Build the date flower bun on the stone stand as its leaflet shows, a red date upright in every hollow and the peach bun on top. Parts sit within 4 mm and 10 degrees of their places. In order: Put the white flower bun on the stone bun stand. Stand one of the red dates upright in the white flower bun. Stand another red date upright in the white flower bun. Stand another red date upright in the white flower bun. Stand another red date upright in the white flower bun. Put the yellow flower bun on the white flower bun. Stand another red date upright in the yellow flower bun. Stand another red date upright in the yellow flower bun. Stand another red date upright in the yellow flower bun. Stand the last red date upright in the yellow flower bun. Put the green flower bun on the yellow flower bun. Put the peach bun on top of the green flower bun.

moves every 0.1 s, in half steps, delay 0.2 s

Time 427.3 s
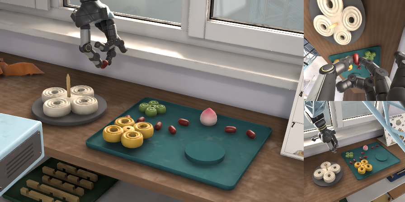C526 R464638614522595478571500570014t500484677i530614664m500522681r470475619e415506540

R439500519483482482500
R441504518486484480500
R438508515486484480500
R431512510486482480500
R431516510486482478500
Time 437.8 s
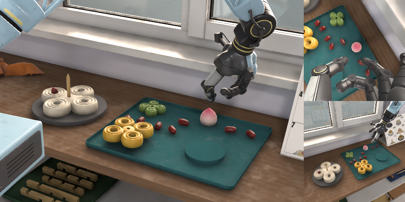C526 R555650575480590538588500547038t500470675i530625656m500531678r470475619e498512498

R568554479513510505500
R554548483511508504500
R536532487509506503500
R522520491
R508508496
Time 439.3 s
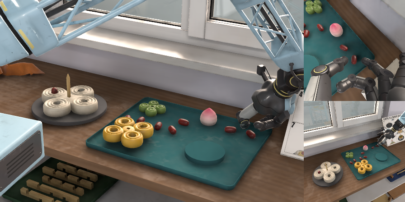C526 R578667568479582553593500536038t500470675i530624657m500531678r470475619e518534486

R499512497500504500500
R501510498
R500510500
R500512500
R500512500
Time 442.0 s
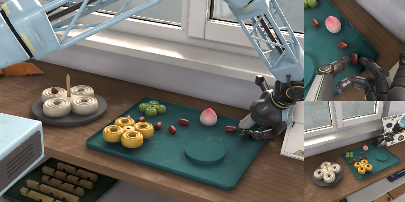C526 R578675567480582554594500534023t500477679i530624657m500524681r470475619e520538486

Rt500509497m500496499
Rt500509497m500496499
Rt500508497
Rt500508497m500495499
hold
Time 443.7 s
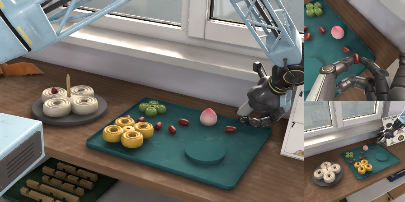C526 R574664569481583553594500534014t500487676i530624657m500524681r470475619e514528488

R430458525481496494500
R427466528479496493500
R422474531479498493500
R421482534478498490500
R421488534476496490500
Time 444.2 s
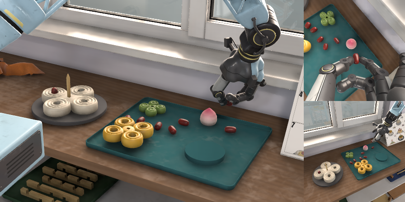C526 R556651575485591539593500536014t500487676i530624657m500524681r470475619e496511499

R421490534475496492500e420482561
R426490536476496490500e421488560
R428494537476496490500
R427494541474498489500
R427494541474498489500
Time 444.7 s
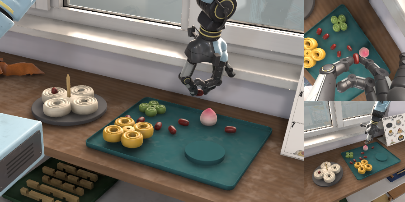C526 R536647583493598520593499538014t500487676i530624657m500524681r470475619e475503514

R427494541475496487500
R426496543475496487500
R423496546473498487500
R422496543473498487500
R422496543473496487500
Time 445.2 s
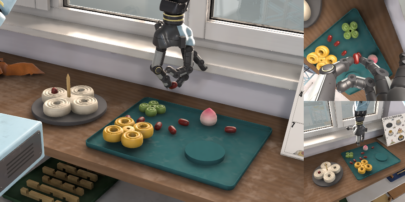C526 R517646594502600498591499540014t500487676i530624657m500524681r470475619e452505530

R424498542473496487500
R424500544473498487500
R424500542473498487500
R423498541474498485500
R423500541474498485500
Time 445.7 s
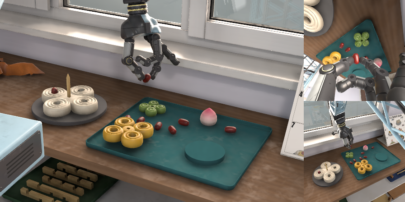C526 R496645605514596475590498543014t500487676i530624657m500524681r470475619e431514544

R421502541473496487500
R423502539473496487500
R422504537475498485500
R420510536475498485500
R420516536475498485500
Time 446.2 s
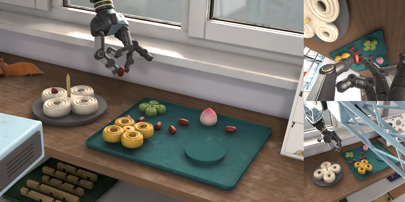C526 R476644615527584454589497545014t500487676i530624657m500524681r470475619e414530556

R422522537475498485500
R425528536475498487500
R430536533477498488500
R438542526479500488500
R455548514482500490500
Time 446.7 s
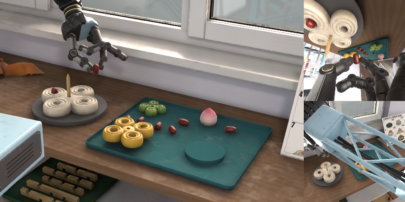C526 R455647625538568438588495548014t500487676i530624657m500524681r470475619e403555565

R473552506487500494500
R485542499492502497500
R494526498
R498512499
hold
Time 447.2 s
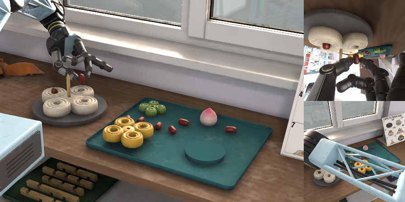C526 R444659629543556429587494549014t500487676i530624657m500524681r470475619e402582569

hold
hold
hold
R502500501
R502502501
R502504501
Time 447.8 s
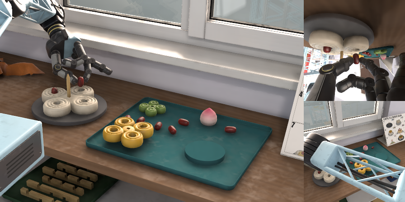C526 R444660629543556429587495548014t500487676i530624657m500524681r470475619e403584569

R500506500
R500508500
R500508500
R500508500
R500510500
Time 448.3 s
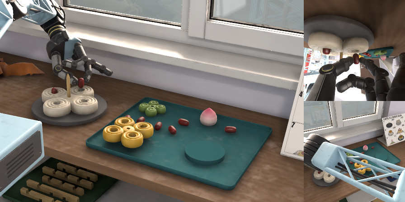C526 R444662629543556429587495548014t500487676i530624657m500524681r470475619e403585569

R501510498
R503510499
R500506500
R500506500
R500504500
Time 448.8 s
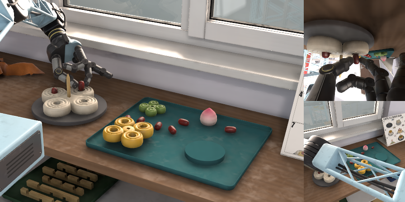C526 R444664629543556429587495548014t500487676i530624657m500524681r470475619e404588569

hold
hold
Rt500497499m500502500
Rm500503500
Rm500503500
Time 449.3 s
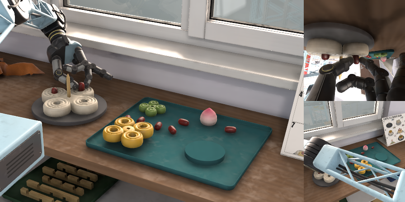C526 R444665629543556429587495548014t500487676i530624657m500524681r470475619e404589569

Rt500497499
Rt500496500m500502500
Rt500495500m500502499
Rt500494501
Rt500494501m500502499
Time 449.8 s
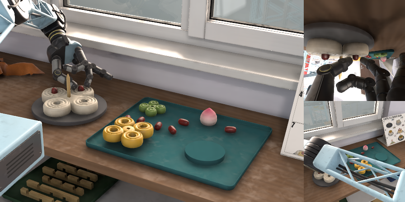C526 R444665629543556429587495548021t500483675i530624657m500527681r470475619e404589569

Rm500502499
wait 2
Rm500500499
R500498500
R500490500m500499499
R502478501m500499499
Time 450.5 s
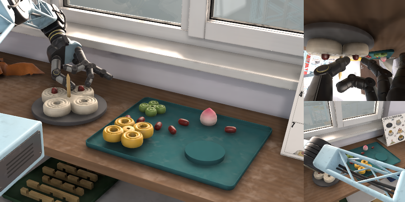C526 R444665629543556429587495548031t500476676i530624657m500530679r470475619e404589569

R501456503504498501500
R506442502509498505500
R519442494514496509500e470392490
R535452484515492511500e460388482
R543458479517490512500e464386475
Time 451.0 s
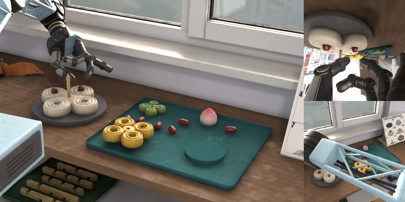C526 R444657630542559431587495549030t500476676i530624657m500528678r470475619e402578568

R557462475518486515500e483380469
R572468469520484515500e499380466
R575476466521484518500
R572482463521484518500
R574486464521482518500
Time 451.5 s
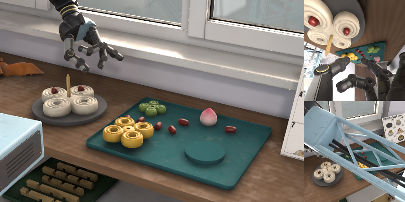C526 R458647624540573445582497557030t500476676i530624657m500529678r470475619e396547562

R576490463520482517500
R575492464520482517500
R575496464519484519500
R575496464519484519500
R576498463518482521500
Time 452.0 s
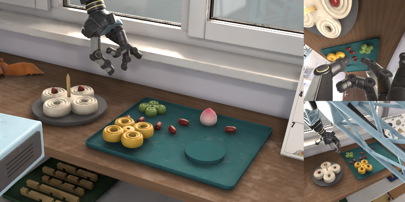C526 R478644614534588466572499569030t500476676i530624657m500529678r470475619e407523551

R576498463518482521500
R577502461516482520500
R577504461514484520500
R578502463514484522500e589478463
R581504462514482522500e577492473
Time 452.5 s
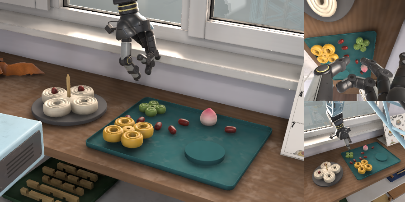C526 R498644604521597485560499580030t500476676i530624657m500529678r470475619e429508540

R581508462513482523500e568504481
R578510463511484523500e573512483
R577508465512484521500e587512475
R577510465510484520500
R577512465509484522500
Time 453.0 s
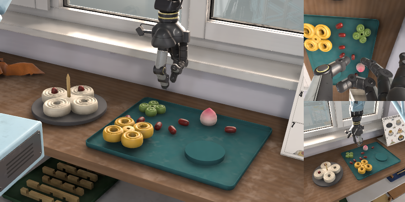C526 R519646595502600499546500589030t500476676i530624657m500529678r470475619e449507533

R579516466509484522500
R582518463509484524500
R584520463507484523500
R583522467507484522500
R575532471506486521500
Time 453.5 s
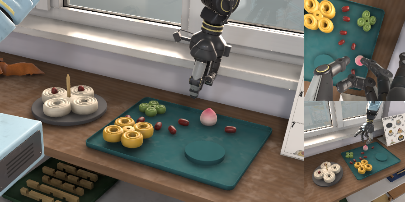C526 R539649585482598506531500595030t500476676i530624657m500529678r470475619e476515524

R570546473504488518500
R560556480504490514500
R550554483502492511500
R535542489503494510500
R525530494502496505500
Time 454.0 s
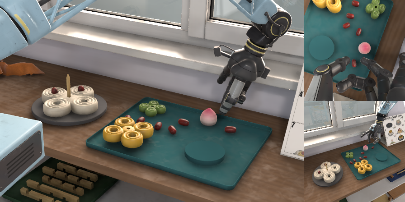C526 R559659577464593506519500598030t500476676i530624657m500529678r470475619e500536518

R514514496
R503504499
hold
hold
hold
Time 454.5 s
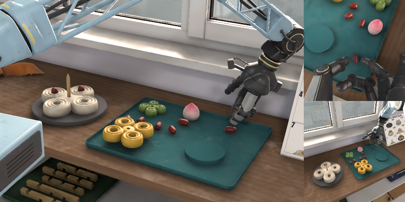C526 R565666576460591506515500599030t500476676i530624657m500529678r470475619e507548517

R500500500
R502502501
R502506501
R499508502
R499510502500498500500
R499512502
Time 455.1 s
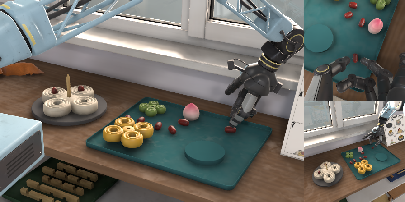C526 R565667576460592506515500599030t500476676i530624657m500529678r470475619e507548517

R500512500e499512508
R500512500
R500512500500498500500
R500510500
R500510500
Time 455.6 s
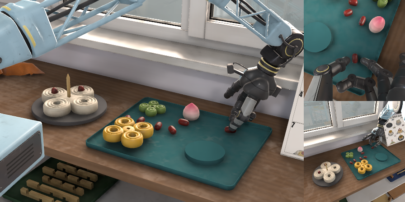C526 R565670576460591506514500599030t500476676i530624657m500529678r470475619e507551518

R498510499
R498512499
R500512500
R500510500
R500508500
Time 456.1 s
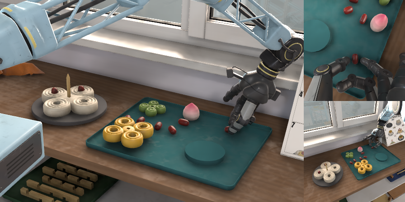C526 R565673576460591506513500599030t500476676i530624657m500529678r470475619e507553519

R500504500
R500502500
hold
hold
R500500500t500503501m500498501
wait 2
Rt500503501m500498501
